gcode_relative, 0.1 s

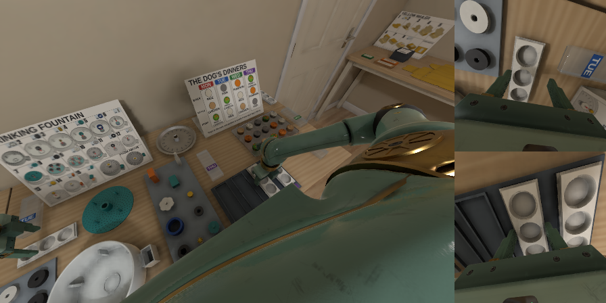R 262 -333 29, 0 0 -100, 0 -100 0, 58. L 496 473 51, 0 0 -100, 100 1 0, 74. Base. Camera 94 -40 634, 50 -32 -80, -54 -84 0

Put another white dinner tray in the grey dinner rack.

T1 G91 G1 X0.0 Y0.0 Z0.0 A0.0 B0.0 C0.0 S48.1
T2 G91 G1 X-2.5 Y-3.0 Z-1.7
